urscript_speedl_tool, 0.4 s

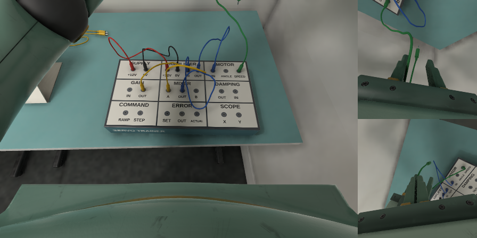R 149 134 482, 6 88 47, 59 35 -73, 2. L 127 218 491, 61 76 22, -34 0 94, 40. Base. Head 0 66. Camera 501, 0 91 40, 100 0 0

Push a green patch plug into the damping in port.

speedl(in_tool([0.000, 0.000, 0.000, 0.00, 0.00, 0.00]), a=5) # right
rq_move(254) # right
speedl(in_tool([-0.010, 0.000, 0.125, -0.12, -0.28, -0.12]), a=5) # left
rq_move(163) # left
set_base([0.000, 0.000, 0.000])
set_head([0.00, 0.00])
